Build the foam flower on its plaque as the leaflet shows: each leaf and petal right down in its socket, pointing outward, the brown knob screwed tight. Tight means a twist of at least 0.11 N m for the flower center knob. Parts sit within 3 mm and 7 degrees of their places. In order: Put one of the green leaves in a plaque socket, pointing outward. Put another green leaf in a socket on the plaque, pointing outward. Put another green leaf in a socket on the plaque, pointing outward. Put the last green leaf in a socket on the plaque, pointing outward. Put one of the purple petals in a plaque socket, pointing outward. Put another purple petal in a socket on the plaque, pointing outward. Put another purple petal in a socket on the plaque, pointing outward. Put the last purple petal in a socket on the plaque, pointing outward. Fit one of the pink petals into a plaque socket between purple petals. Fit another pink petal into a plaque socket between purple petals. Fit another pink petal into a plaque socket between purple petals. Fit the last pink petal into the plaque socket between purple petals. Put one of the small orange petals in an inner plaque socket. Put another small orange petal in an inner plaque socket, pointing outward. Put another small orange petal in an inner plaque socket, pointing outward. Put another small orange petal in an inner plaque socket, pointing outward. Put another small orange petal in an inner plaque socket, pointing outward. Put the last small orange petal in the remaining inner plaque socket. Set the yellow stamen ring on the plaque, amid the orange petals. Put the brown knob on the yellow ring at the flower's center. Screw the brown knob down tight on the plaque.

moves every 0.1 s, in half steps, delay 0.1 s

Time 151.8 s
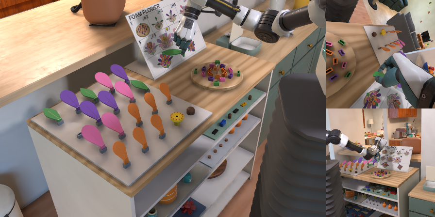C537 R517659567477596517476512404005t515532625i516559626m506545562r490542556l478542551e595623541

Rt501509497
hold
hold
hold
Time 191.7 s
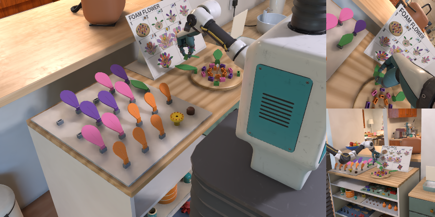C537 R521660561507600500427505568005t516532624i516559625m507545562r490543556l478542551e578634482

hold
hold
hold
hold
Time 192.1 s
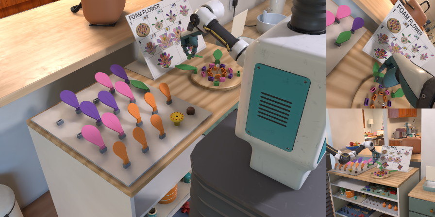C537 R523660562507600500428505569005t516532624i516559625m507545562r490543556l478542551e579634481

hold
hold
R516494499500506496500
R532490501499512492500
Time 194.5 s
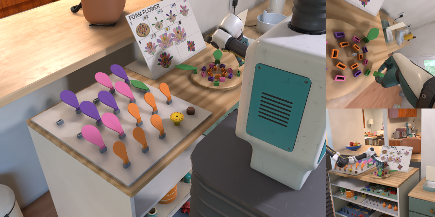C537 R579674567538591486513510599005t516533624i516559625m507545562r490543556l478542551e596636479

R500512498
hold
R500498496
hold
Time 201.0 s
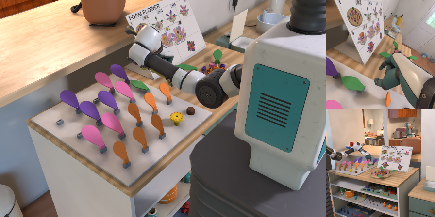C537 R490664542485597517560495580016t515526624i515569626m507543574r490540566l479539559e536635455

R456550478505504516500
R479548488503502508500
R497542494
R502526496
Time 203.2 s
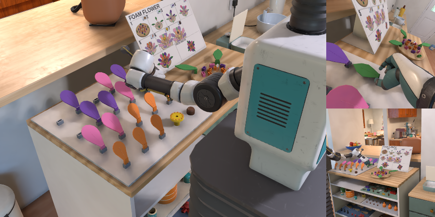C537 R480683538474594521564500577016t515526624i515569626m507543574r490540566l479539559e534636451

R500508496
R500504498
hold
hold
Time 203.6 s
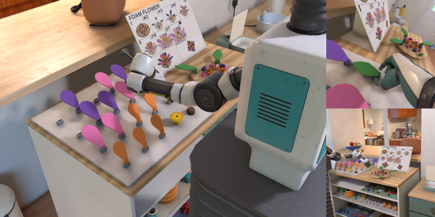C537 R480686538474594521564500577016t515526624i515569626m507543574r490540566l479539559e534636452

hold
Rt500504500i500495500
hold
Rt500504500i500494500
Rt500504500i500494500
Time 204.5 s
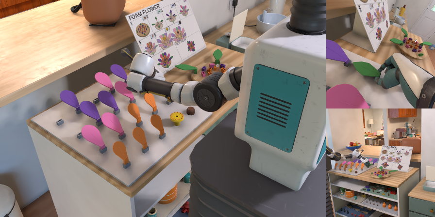C537 R480686538474594521564500577009t515528624i516559626m507543574r490540566l479539559e534635452

Rt501509498m500500497r500500497l500500498
R498496496t501509498i501492497m500500497l500500497
Rt501510498i501491497m500500497r500500497
Rt501508498i501492497m500500497r500500497l501501498
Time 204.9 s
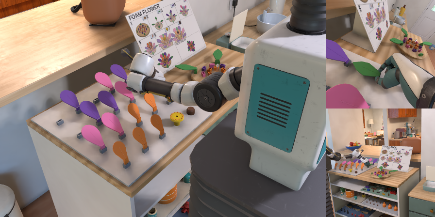C537 R479686538474594521564500577006t515530624i516558625m507543571r490540563l478539557e534635452

Rm500500497r500500497l501501498
Rt501508498m500500497r500500497l501501498
R500494498i501492498m500500497l500500498
R500490498m500500497r500501497l500500498
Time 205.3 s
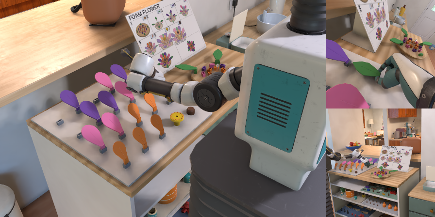C537 R479686538474594521564500577006t515531624i516559625m507544567r490540560l479540554e534635452

R500486498
R500480498m500500497l500501498
R500478498m500501498r499501499
R500476498
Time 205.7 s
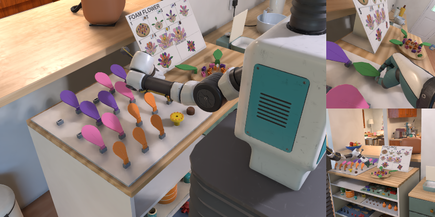C537 R479684538474594521564500577006t515531624i516558625m507544564r491541557l479541552e534636451

R500474498
R500470498r500502499
R502464498
R504458498498498500500
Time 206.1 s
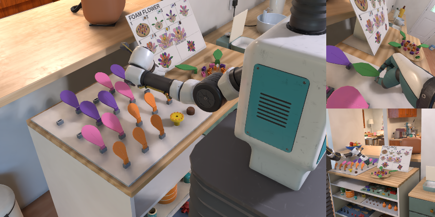C537 R479680538474594521564500577006t515531624i516558625m507545563r490542557l478541552e534635451

R512448501494496501500
R522440506488494501500
R535438513482488501500
R545440516478482502500
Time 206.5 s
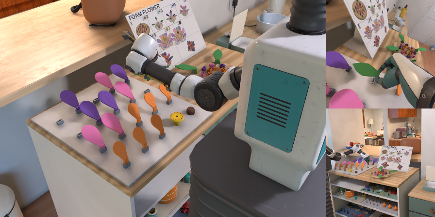C537 R482669539473595515561505579006t515531624i516558625m507545563r490543556l478541551e534636452

R551444516476476502500t501509498i501491497
R553450516478470500500t501508498i501492497
R551458514482466501500
R551462512484466501500
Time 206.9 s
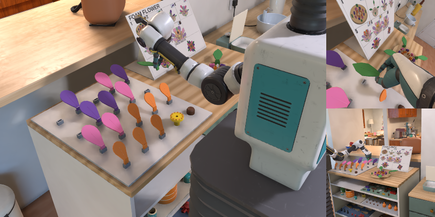C537 R492659542471596495546519587006t515531624i516558625m507545563r490543556l478541551e541636461

R549466510488464499500
R547466510490464499500t501509498
R546468506494462500500t501508498
R544468506496462500500
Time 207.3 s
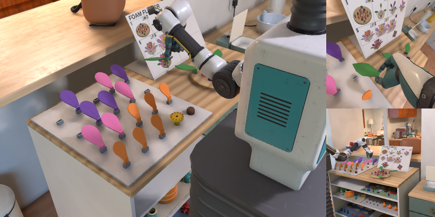C537 R502653544474595480524526594006t515531624i516558625m507545563r490543556l478541551e550636469

R544470506498462498500
R544470506498464498500
R542472503500464498500
R542474503500462498500
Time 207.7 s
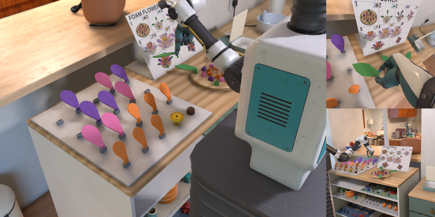C537 R511648545481594473499527596006t515531624i516558625m507545563r490543556l478541551e560635476

R542474501502462496500
R542472501502462496500
R538472501504464496500i501493498
R538474501504466496500
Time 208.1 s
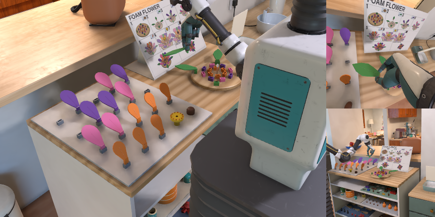C537 R519643546491595471474526593006t515531624i516558625m507545563r490543556l478541551e570633481

R534476499504468496500
R530478498504472496500
R524480498504478498500
R518484498504484498500
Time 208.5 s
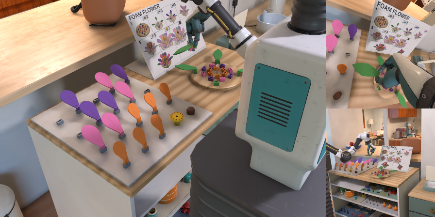C537 R526640547500596473456524586006t515531624i516558625m507545563r490543556l478541551e579630485

R510490497502490498500
hold
hold
R500496498
hold
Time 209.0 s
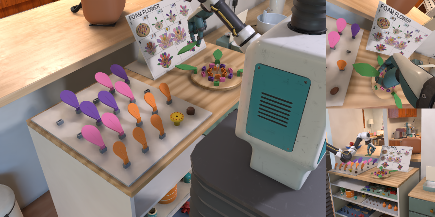C537 R528638547502597474451524584006t515531624i516558625m507545563r490543556l478541551e582629486

B500497500
B499488499
B499478499
B498473499
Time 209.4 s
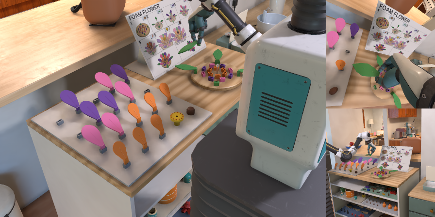C537 R530638548503597475451523584006t515531624i516558625m507545563r490543556l478541551e584629488

B498475499
B499484500
hold
hold
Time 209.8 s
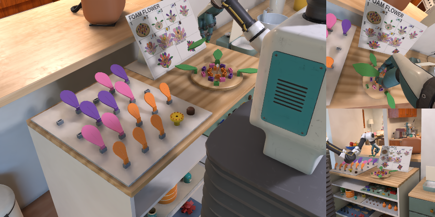C537 R539639557502596474451524584006t515531624i516558625m507545563r490543556l478541551e591629495

hold
hold
hold
hold
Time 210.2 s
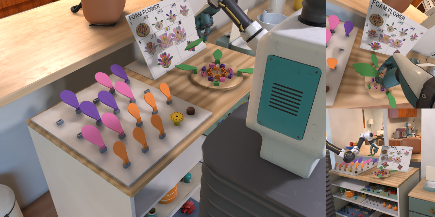C537 R535638554502597475451523584006t515531624i516558625m507545563r490543556l478541551e590629494

hold
hold
hold
R502498494500492500500
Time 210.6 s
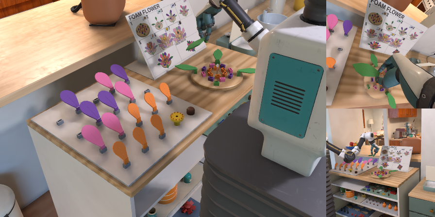C537 R537638555502597474451524584006t515531624i516558625m507545563r490543556l478541551e591629495

R508504495498486500500
R512508495498478502500
R513510493498474504500
R515510489498468504500
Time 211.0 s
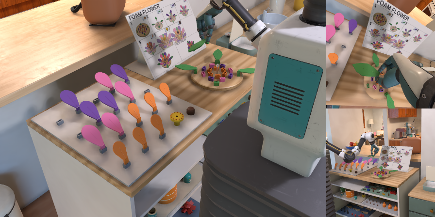C537 R538640555504596473444524579006t515531624i516558625m507545563r490543556l478541551e594628495

R517512485498466504500
R519514486498464506500
R521516486497462508500
R521518484495462510500
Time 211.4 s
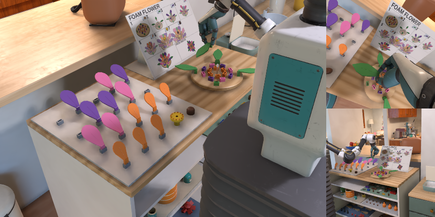C537 R542643553508596473425523561006t515531624i516558625m507545563r490543556l478541551e602626496

R522522482495464510500t501509498
R523528484495466512500t501511497i501491497m500500499
R523538486495466514500t501508498i501493498
R525554486495466516500t501509497i501492497
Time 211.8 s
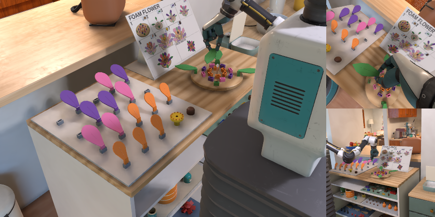C537 R546649550508596472410519539005t515532624i516559625m507545563r490543556l478541551e612623496

R523570484495470518500t501508498i501493498
R519578488495480514500t501510497i501491497
R513578493497488510500t501511497i502489497
R504570494t501509498i502490497
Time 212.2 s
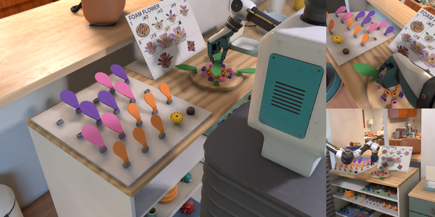C537 R551664548504595470403511522005t515532624i516559625m507545563r490543556l478541551e618623494

R502560496t501507498i501492498
R500546496500500500500
R500534496
R500516498
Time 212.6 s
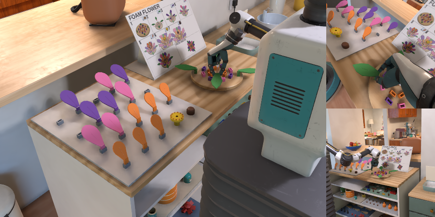C537 R551676547503595469403509520005t515532624i516559626m507545562r490543556l478541551e616628491

hold
hold
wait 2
R500502496498500504500
R500504494495500510500
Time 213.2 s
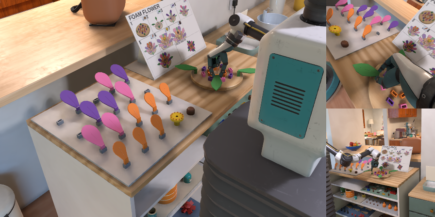C537 R551677547503595470403509520005t515532624i516559626m507545562r490543556l478541551e615629491

R500504494
R500502496
R498502496
R498502496
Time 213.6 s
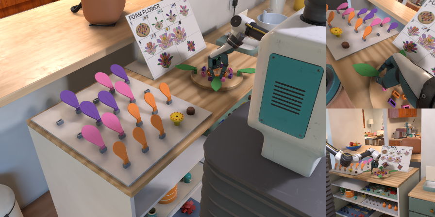C537 R551679547499595467402506520005t515532624i516559626m507545562r490543556l478541551e616628491

R498502496
R498502496
R498502498496500504500
R500500500491500507500
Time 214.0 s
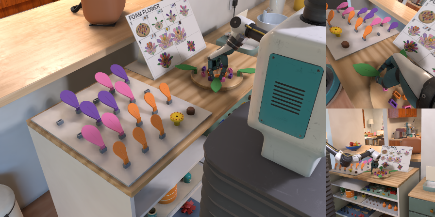C537 R551680547499595467402506520005t515532624i516559626m507545562r490543556l478541551e615629490

R502500502485498511500
R506502504481498512500
R505504506479498514500
R506502504479500514500
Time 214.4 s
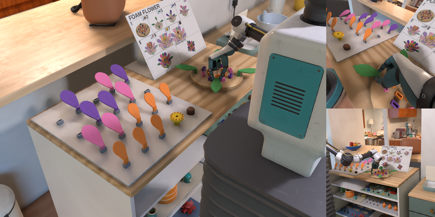C537 R551681547493591459402501519005t515532624i516559626m507545562r490543556l478541551e612628492

R502500500487500509500
R502498498496500504500t500507498
hold
hold
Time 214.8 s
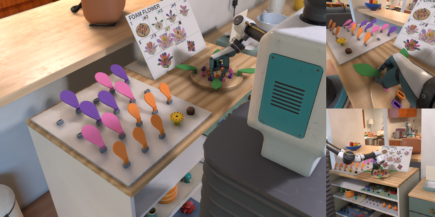C537 R551681548487586450402496519005t515532624i516559626m507545562r490543556l478541551e606627495

hold
R500500498500500500500
R500504498498500502500
R500504496
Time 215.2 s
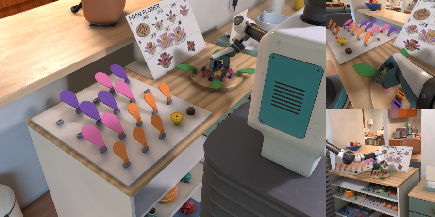C537 R552681548487586450402496519005t515532624i516559626m507545562r490543556l478541551e606627495

R500504496
R500502496
R500502496
hold
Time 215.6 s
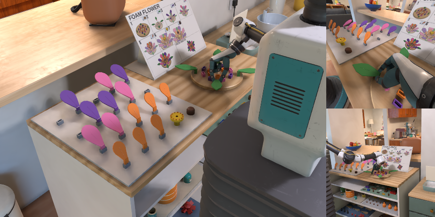C537 R552683548486585449402495519005t515532624i516559626m507545562r490543556l478541551e604626495

hold
Rt501509497i502490496
Rt501511497i502488496
Rt501513496i503486495
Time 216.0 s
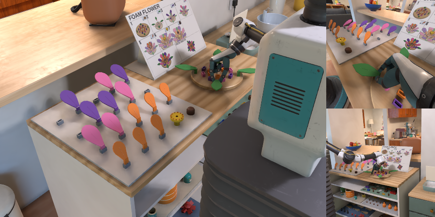C537 R552683548486585449402495519005t515532624i516559626m507545562r490543556l478541551e604626496

Rt501515496i503485495
Rt501516495i503483494
Rt500508498i500491497
Rt500499500i499500500
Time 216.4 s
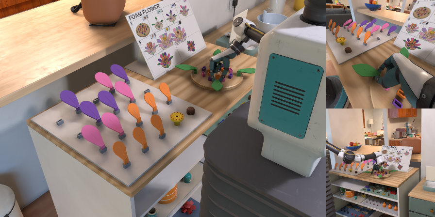C537 R552683548486585449402496519004t516533624i517559626m507545562r490543556l478541551e604626496

Rt500497500i499502500
Rt500496500i500504500
Rt499493500i499509499m500500502r500499502l500499502
Rt500492500i499510499m500499507r500500504l500499504
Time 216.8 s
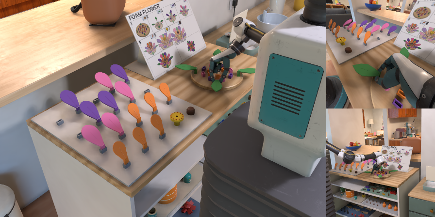C537 R552683548486585449402496519008t516530624i516561626m507545562r490543556l478541551e604626495

Rt500497500i499507499m499499506r500499504l500499503
Rt500501500i499501500m499500506l501499505
R500488500m500500505r500497504
R501474506m500500505r500498504l501499504
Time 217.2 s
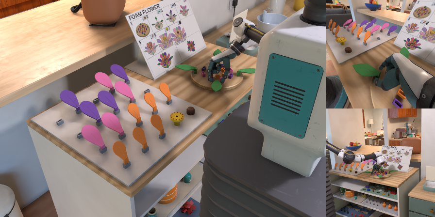C537 R552684548486585449402496519018t515524624i515570625m506544569r490542560l478540555e604627495

R501456514m500500502r500499504l500500502
R498442520502498502500i500499500m500500502r500500502
R481438514504490504500r500500502
R452436502507480507500
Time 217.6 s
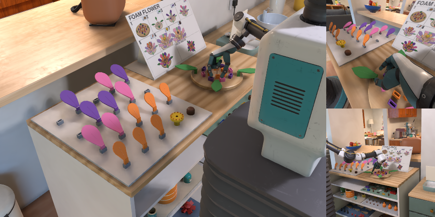C537 R552677551486585449402495518016t515526624i515569625m506543573r490540565l479539559e603624497

R421444481509470507500
R402452466513464509500
R392462453515460509500
R390470447515462509500
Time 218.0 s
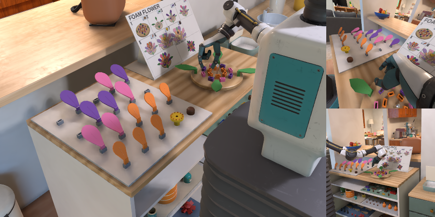C537 R538667549491588453401489500016t515526624i515569625m507543574r490540566l479539559e593622500

R390478445517462509500
R392484445519464510500
R392486443519468510500
R393486441519470510500
